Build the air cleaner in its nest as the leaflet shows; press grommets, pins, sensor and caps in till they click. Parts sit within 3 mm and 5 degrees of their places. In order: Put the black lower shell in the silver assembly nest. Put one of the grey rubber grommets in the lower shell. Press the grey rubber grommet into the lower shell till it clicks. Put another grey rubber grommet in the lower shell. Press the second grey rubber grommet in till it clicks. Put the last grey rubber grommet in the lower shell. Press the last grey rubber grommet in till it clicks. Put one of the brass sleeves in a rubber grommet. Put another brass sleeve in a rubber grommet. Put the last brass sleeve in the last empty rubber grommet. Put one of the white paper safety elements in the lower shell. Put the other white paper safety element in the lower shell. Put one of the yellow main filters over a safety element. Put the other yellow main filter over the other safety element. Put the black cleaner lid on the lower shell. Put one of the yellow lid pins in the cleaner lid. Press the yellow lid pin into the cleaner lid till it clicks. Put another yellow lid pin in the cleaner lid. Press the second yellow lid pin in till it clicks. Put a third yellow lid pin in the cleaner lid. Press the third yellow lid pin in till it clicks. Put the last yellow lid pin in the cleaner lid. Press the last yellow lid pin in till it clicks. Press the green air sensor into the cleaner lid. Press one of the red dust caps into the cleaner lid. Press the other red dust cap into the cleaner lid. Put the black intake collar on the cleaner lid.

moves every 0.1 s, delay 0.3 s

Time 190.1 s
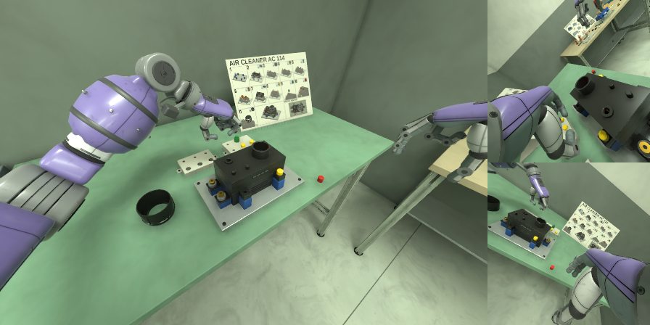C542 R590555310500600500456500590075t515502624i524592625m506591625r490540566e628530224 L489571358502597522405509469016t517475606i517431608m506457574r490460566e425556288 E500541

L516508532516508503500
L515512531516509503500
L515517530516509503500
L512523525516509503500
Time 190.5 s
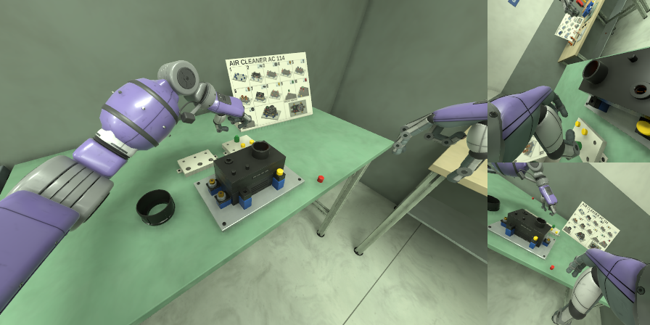C542 R590555310500600500456500590075t515502624i524592625m506591625r490540566e628530224 L496574373502590544402510484016t517475606i517431608m506457574r490460566e434556292 E500541

L509528519516508503500
L506534513516508503500
L504536508514508503500
L501530503511506502500
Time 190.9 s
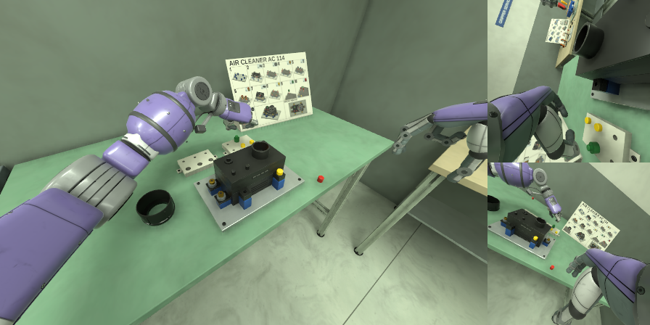C542 R590555310500600500456500590075t515502624i524592625m506591625r490540566e628530224 L501582384506578563400508500016t517475606i517431608m506457574r490460566e442558292 E500541

L500523500507504502500
L499512500503502501500
L500504500
hold
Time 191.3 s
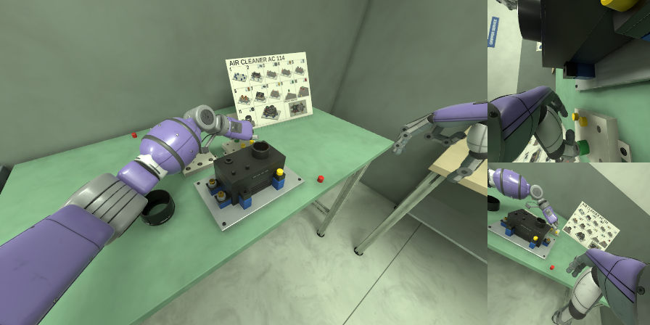C542 R590555310500600500456500590075t515502624i524592625m506591625r490540566e628530224 L502595387510567574401503510016t517475606i517431608m506457574r490460566e444566289 E500541

hold
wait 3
L500505500
L500510500501500500500
L500512501
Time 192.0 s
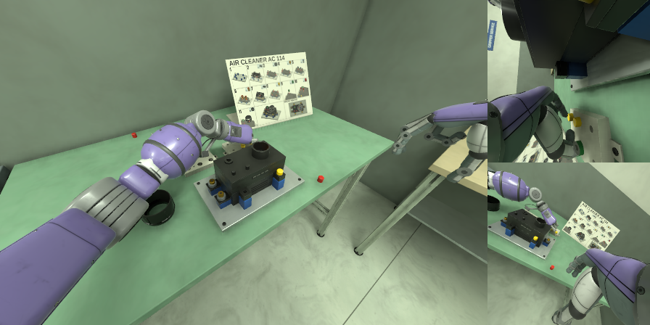C542 R590555310500600500456500590075t515502624i524592625m506591625r490540566e628530224 L502596387510566574401503511016t517475606i517431608m506457574r490460566e444567289 E500541

L500509501
L501506500
hold
Lt501500501
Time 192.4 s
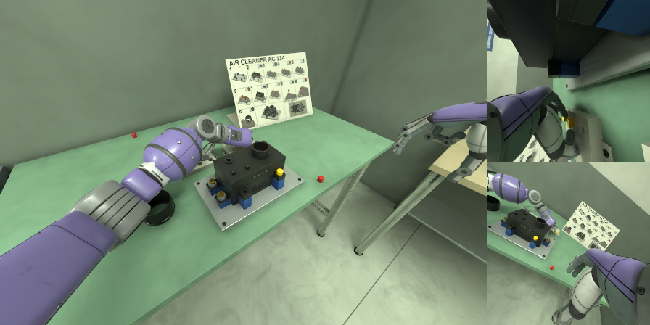C542 R590555310500600500456500590075t515502624i524592625m506591625r490540566e628530224 L502600387510566575401503511016t517475606i517431608m506457574r490460566e445568289 E500541

hold
Lt501498501i500503500
Lt501495501i500505500
hold
Li501505500
Li501505500
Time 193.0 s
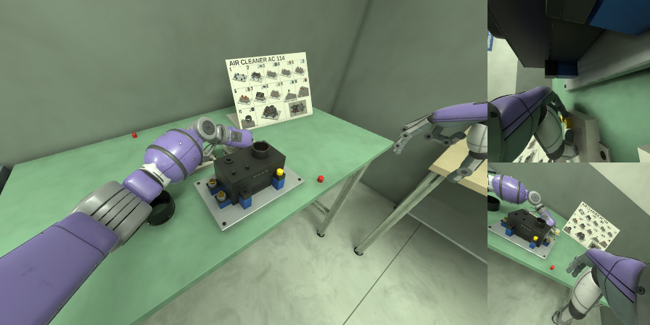C542 R590555310500600500456500590075t515502624i524592625m506591625r490540566e628530224 L502600387510566575401503511013t516473606i517434608m506457574r490460566e445568289 E500541

Lt502498500i501505500
Lt501503500i500505500
Li500505500
Lt501498499i500501499
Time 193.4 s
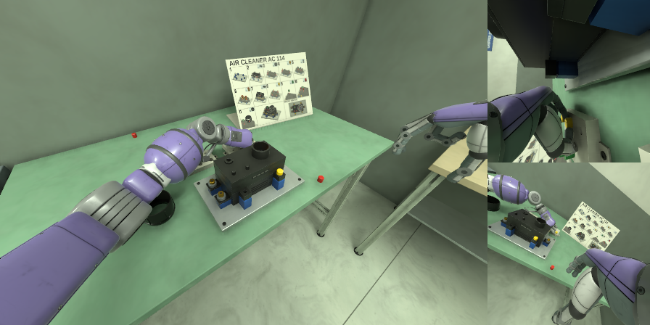C542 R590555310500600500456500590075t515502624i524592625m506591625r490540566e628530224 L503600387510565575401503511007t516470607i518439608m506457574r490460566e445568289 E500541

Lt501494498i500502498m500500498r500500498
L498501500t501491497i501504497m500500497r500500497
L499492500t501495498m500500497e495495502
L500482500t501496499i501506498m500500497r500500497e493491503
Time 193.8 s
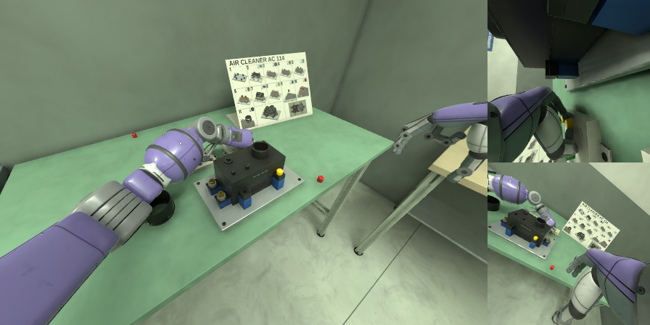C542 R590555310500600500456500590075t515502624i524592625m506591625r490540566e628530224 L503600387510566575401503511006t517470606i518440608m506457573r490460566e445568289 E500541

L500473501t500498500i500504499m500500497r500500497
L500469500t500499500m500500497
L500460498500498499500i501504498m500500497r500499498
L501453494500495500500m500499498
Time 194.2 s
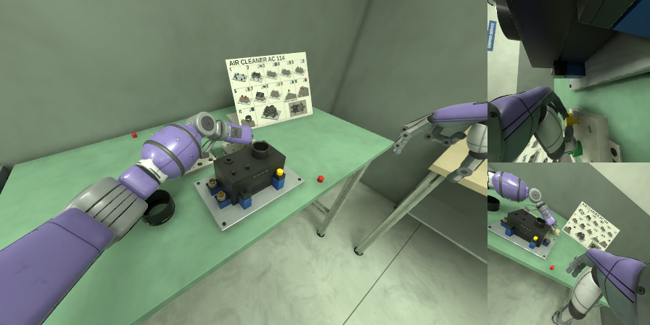C542 R590555310500600500456500590075t515502624i524592625m506591625r490540566e628530224 L502594387510566575401503511005t517468606i518440608m507457569r490460562e443565290 E500541

L501454483500493500500
L501461472499492500500
L500472461499491500500
L501484454500491500500t500498498i501505498r500499499
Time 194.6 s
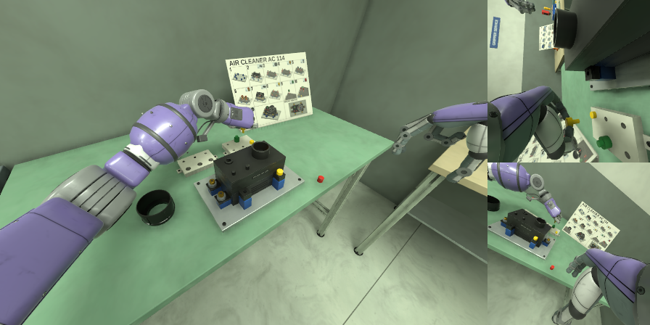C542 R590555310500600500456500590075t515502624i524592625m506591625r490540566e628530224 L503575383505566575400503505005t517468607i518440608m507456566r490459560e437560291 E500541

L501491448500489500500t500497498m500500499r500499498
L501495447500487500500i501506497m500500498
L502496448499486500500t500496498i501507497m500500497r500499498
L502496449499486500500t500495497i501507496
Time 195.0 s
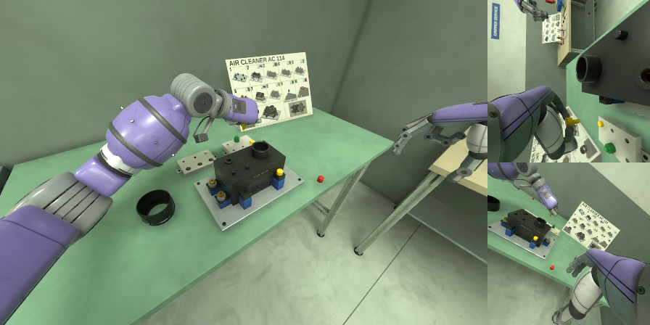C542 R590555310500600500456500590075t515502624i524592625m506591625r490540566e628530224 L502566364494565575401503490005t517468607i519440608m507456566r490458559e428563287 E500541

L502497449499487500500m500499499r500499498
L502500448499488500500m500499499
L501508450499489501500i501507497
L501518455499490501500
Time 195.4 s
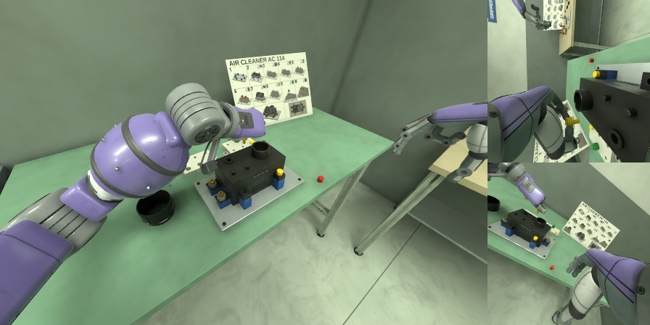C542 R590555310500600500456500590075t515502624i524592625m506591625r490540566e628530224 L502564342480566573404504471005t517468606i518440608m507455563r490457556e427569284 E500541

L502531468499491501500
L502539481499492501500
L501535490500495501500e499516488
L500525496500497500500
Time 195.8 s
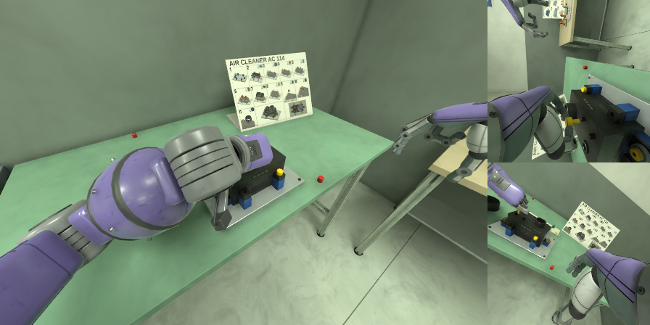C542 R590555310500600500456500590075t515502624i524592625m506591625r490540566e628530224 L502572323469566569410503457005t517468606i518440608m507455563r490457556e431576281 E500541

L500513500
Lt499498499i501505498
L500501500t499500499i501504498m500501501r500501501
Lm500501502r500501502
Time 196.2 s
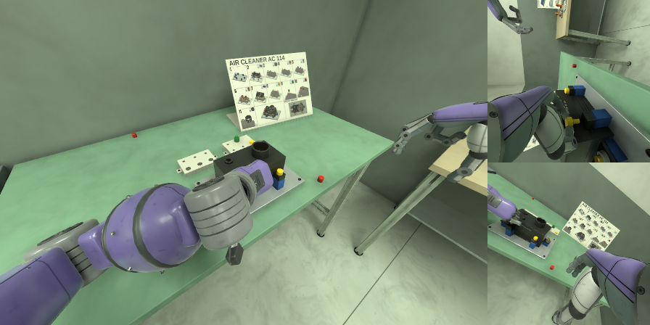C542 R590555310500600500456500590075t515502624i524592625m506591625r490540566e628530224 L502582321466566567413503452005t517468606i518440608m507455563r490457556e430581276 E500541

Lm500501503r500501503
hold
hold
hold
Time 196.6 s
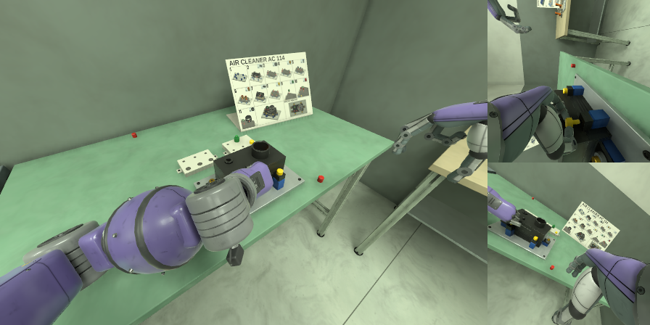C542 R590555310500600500456500590075t515502624i524592625m506591625r490540566e628530224 L502583321466566567412503452006t517469606i519440608m507456565r490458557e430581276 E500541

L499501500
L499502499
L500502499
L500502500
L500503500
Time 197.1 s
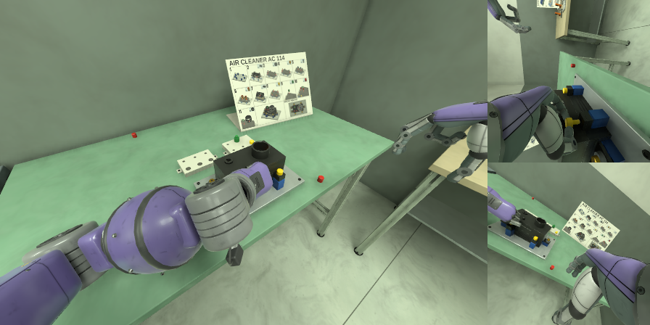C542 R590555310500600500456500590075t515502624i524592625m506591625r490540566e628530224 L502583321466566567412503452005t517469606i519440608m507456566r490458559e430581276 E500541

hold
hold
L500501500
L501502501
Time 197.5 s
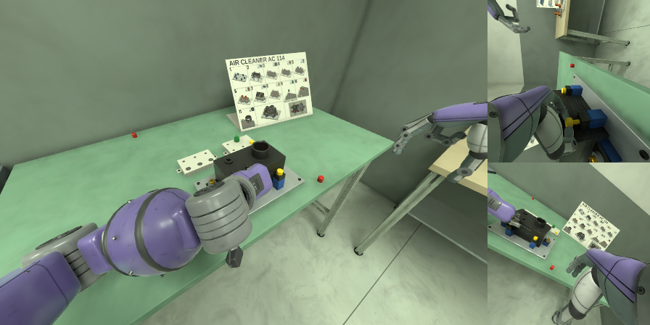C542 R590555310500600500456500590075t515502624i524592625m506591625r490540566e628530224 L502584321466566567412503452005t517469606i519440608m507456566r490458559e429581276 E500541

hold
L500502500
hold
hold
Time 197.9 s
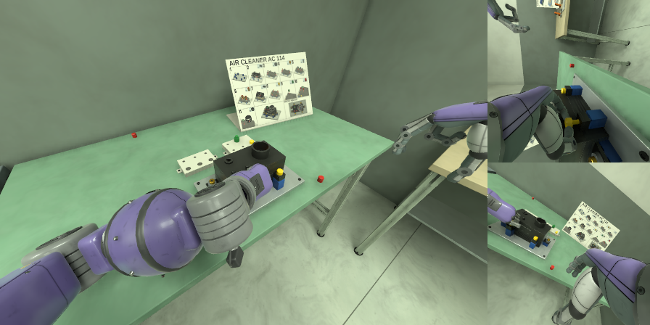C542 R590555310500600500456500590075t515502624i524592625m506591625r490540566e628530224 L502584321466566567412503452005t516469606i519440608m507456566r490458559e430581276 E500541

hold
L500503499
L500505499
L499506500m500500501
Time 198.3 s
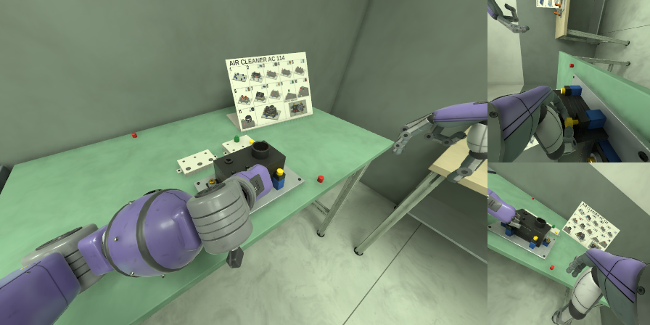C542 R590555310500600500456500590075t515502624i524592625m506591625r490540566e628530224 L502585321466566567412503452005t516469606i519440608m507456566r490458559e429582275 E500541

L499507501t501498499
L499506500t501497499i500505498m500500499r500500499
Li501506498m500499498r500500498
Lt501497499m500499497
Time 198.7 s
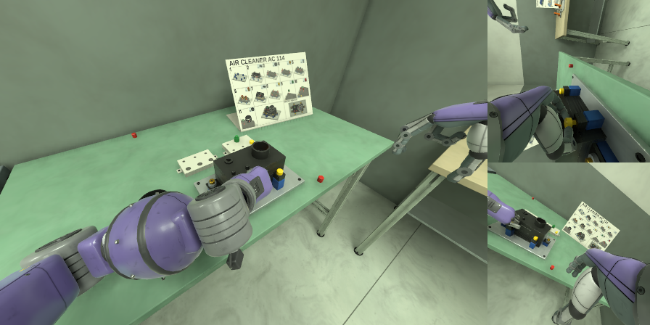C542 R590555310500600500456500590075t515502624i524592625m506591625r490540566e628530224 L502586321466566567412503452005t516469606i519440607m506456566r490458559e429582274 E500541

Lt501496498i501507497r500499498
Lt501497499i501506498r500499499
Lt500499499i500502499m500500501r500500501
Lt500501500i500499500
